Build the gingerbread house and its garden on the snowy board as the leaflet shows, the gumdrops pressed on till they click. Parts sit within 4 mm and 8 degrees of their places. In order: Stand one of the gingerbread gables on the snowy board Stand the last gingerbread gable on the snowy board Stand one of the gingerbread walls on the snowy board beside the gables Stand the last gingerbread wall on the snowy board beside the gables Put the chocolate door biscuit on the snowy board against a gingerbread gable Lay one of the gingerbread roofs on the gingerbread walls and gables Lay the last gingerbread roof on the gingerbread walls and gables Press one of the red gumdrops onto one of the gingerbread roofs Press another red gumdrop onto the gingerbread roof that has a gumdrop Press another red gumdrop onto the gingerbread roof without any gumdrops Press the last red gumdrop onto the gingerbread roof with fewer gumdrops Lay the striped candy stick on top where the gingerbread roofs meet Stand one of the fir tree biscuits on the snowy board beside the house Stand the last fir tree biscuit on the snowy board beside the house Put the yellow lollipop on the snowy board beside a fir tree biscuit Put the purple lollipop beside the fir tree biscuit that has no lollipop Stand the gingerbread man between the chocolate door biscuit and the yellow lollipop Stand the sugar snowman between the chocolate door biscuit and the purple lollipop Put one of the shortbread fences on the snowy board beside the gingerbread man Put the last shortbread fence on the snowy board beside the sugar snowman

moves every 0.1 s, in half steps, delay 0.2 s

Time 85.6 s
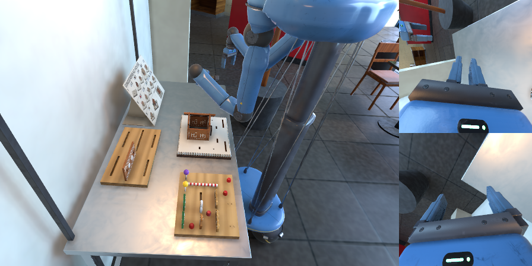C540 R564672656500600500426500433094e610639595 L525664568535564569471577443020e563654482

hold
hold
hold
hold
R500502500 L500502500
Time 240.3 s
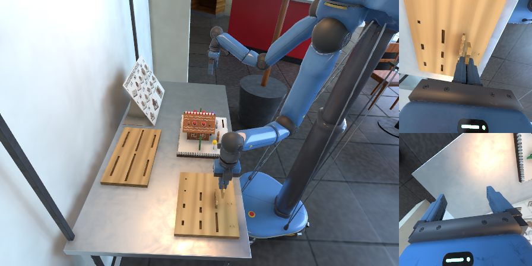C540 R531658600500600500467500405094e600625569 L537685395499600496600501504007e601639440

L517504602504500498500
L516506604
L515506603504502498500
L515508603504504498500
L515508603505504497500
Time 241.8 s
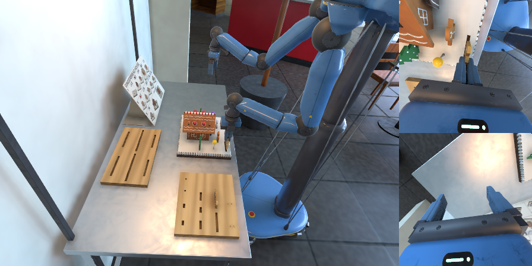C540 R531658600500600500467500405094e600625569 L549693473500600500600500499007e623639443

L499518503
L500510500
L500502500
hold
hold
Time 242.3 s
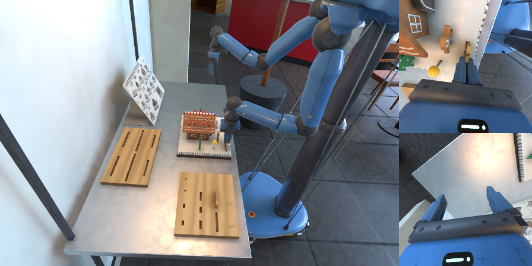C540 R531658600500600500467500405094e600625569 L550698475500600501600500499007e623640443

L500502500
L499504498
L499506498498498501500
L499508498
L500510500
L500510500
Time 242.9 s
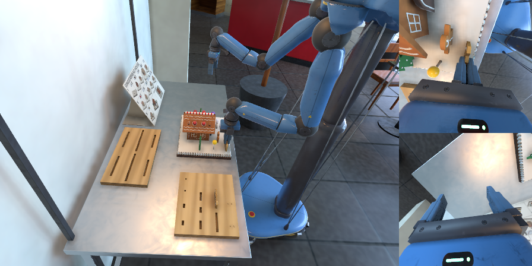C540 R531658600500600500467500405094e600625569 L549700474500600500600500500007e623640443

L500508500
L502508499
L502508499
L500508500
L500510500
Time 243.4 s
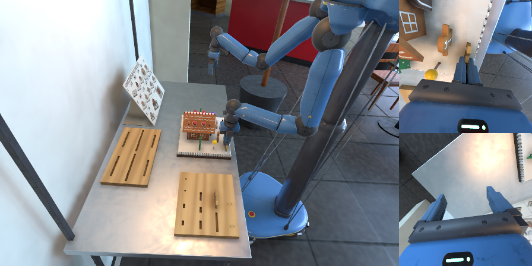C540 R531658600500600500467500405094e600625569 L549702474499600500600501500007e623640443

L500514500
L500500500
hold
hold
hold
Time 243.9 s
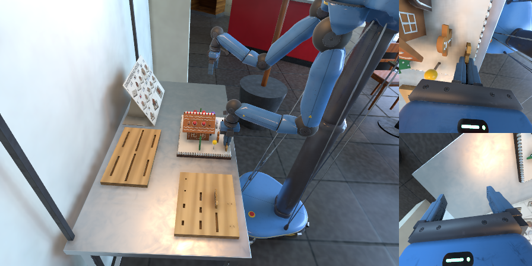C540 R531658600500600500467500405094e601625569 L549702474499600500600501500007e623640443

hold
hold
L500500500500500500515
L500500500499500498513
hold
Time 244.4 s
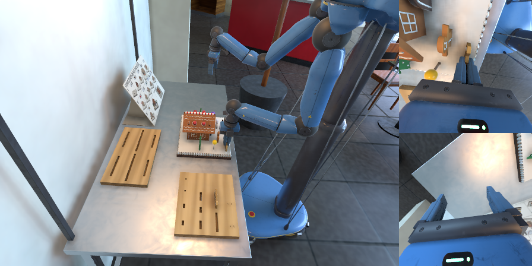C540 R531658600500600500467500405094e600625570 L549702474499600500600501500007e623640443

hold
hold
hold
L500494500
L500486500
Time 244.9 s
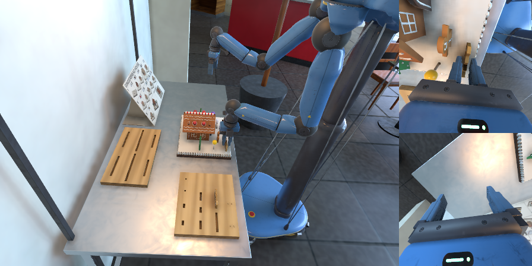C540 R531658600500600500467500405094e600625570 L549702474500600499600500500020e622640443

L500474500
L500460500
L500456491
L498460479
L493468456501500497518
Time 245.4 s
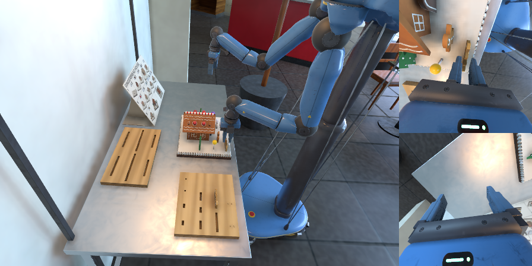C540 R531658600500600500467500405094e600625569 L549695474500600499600500500020e623640443

L487476432500500496500
L483484414
L481490406499500498500
L480492400499500498500
L480496400499498498500
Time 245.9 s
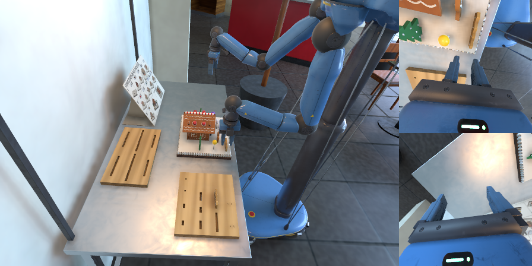C540 R531658600500600500467500405094e600625570 L546688457502600500600498500037e623640445

L480498397
L480500397
L480502397
L479504398
L479508398
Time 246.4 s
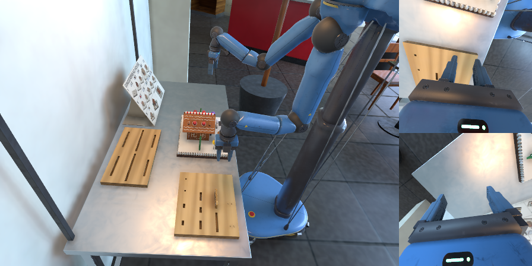C540 R531658600500600500467500405094e600625570 L540687429503600501600497501038e616640449

L480510397496502502500
L481512402497502504500
L482514410499502503500
L485522427499502503500
L489530449499500503500
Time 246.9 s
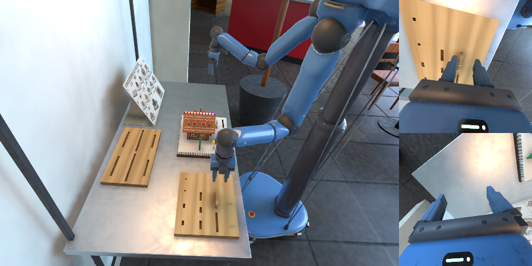C540 R531658600500600500467500405094e600625570 L534690402501600500600499500038e604640443

L494530471
L497524490
L499514498
L501506502
hold
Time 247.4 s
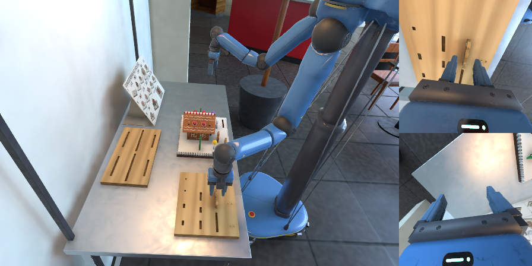C540 R531658600500600500467500405094e600625569 L532697392501600501600499500038e598639438

L500500500
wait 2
L500504500
L502512499
L502522499
L502530499
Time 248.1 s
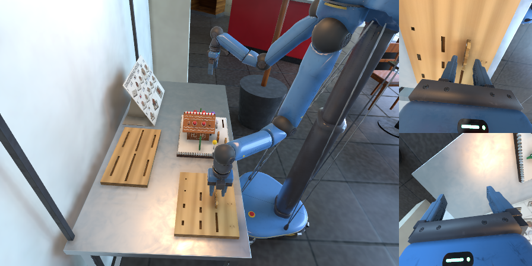C540 R531658600500600500467500405094e600625569 L532698393500600500600500500038e598639438

L500530500
L500526500
L500518500
L500512500
hold
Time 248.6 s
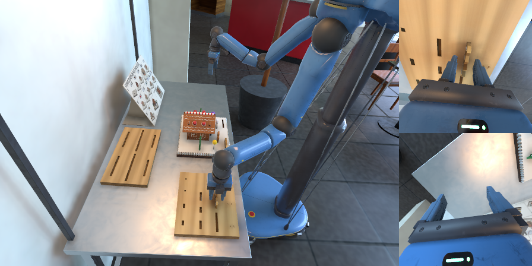C540 R531658600500600500467500405094e600625570 L533706392500600500600500500038e598639438

hold
L500500500498500501462
hold
hold
hold
